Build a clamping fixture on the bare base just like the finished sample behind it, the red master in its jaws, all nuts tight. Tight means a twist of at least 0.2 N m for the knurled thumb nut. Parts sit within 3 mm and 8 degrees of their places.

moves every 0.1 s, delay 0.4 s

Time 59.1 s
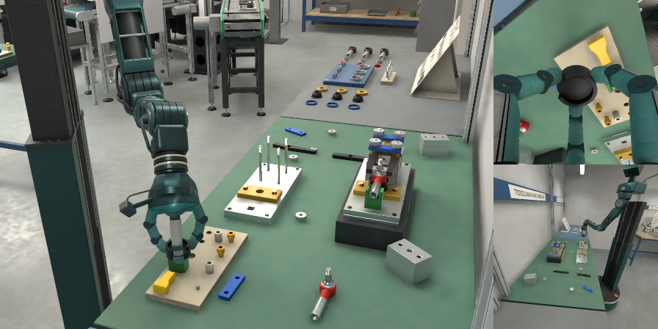C525 R462641458500600500487500599039t500473652i524514652m476514652e438590537

Rt500525488i467482479m533482479 B489500418
Ri467482479m533482479 B488500415
R499499501i467482479m533482479 B488500414
Ri467482480m533483480 B488500412
B487500412
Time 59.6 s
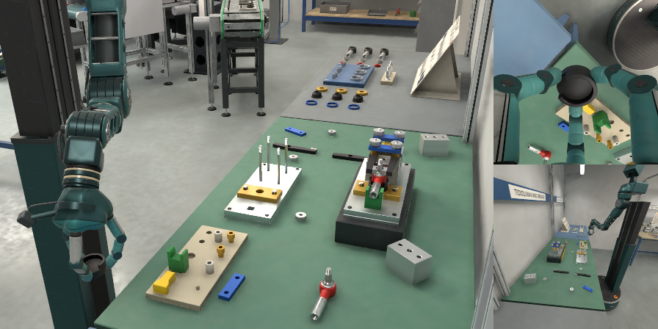C525 R418641446500600500517500598039t500473652i524514652m476514652e420590530

Ri467482479m533483479 B487500413
Ri467482479m533483479 B488500414
Ri467482479m533483479 B488500416
Ri467482480m533483480 B488500419
Ri467482480m533483480 B489500423
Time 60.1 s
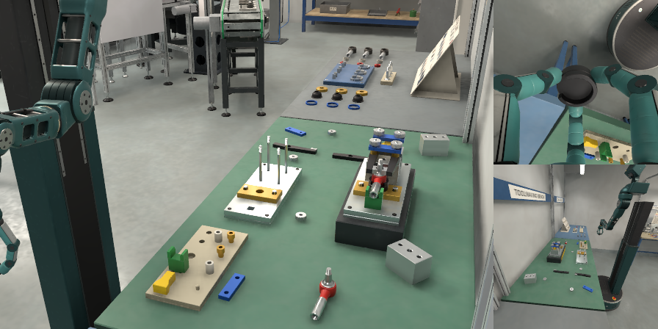C525 R374641447500600500544500590039t500473652i524514652m476514652e398590527

Ri467482480m533483480 B490500428
Ri467482480m533483480 B490500433
Ri467482480m533483480 B491500440
Ri467482479m533483480 B492500446
R501498500i467482479m533483480 B493500454
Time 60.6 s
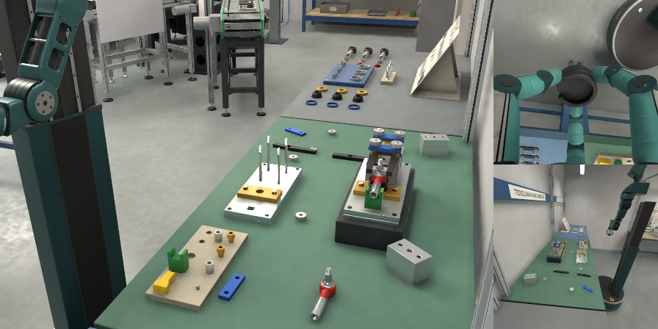C525 R333641461500600500567500574039t500473652i524514652m476514652e378590531

Ri467482479m533483480 B494500461
R501499499i467482480m533483480 B495500469
Ri467482480m533483480 B496500478
R501499499i467482479m533483480 B498500487
Rt500524489i467482479m533483480
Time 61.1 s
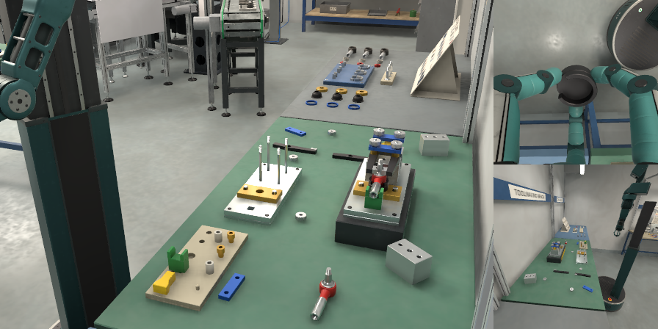C525 R308641476500600500580500560039t500473652i524514652m476514652e366590536

R502499499i467482479m533483480
Ri467482479m533483480
Ri467482479m533483479
R500499501i467482479m533483479
Ri467482479m533483480
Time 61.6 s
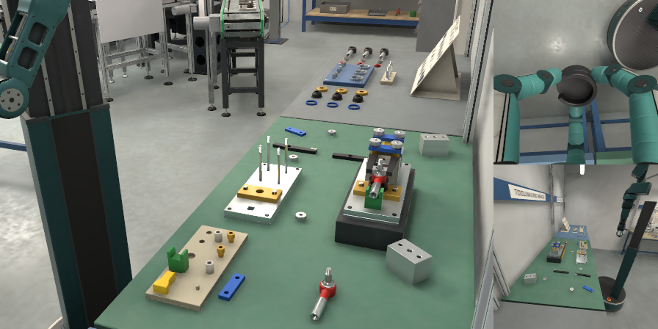C525 R303641480500600500583500556039t500473652i524514652m476514652e363590537

Ri467482479m533483480
Ri467482479m533483480
Ri467482479m533483480
Ri467482479m533483480
R502497500i467482479m533483480
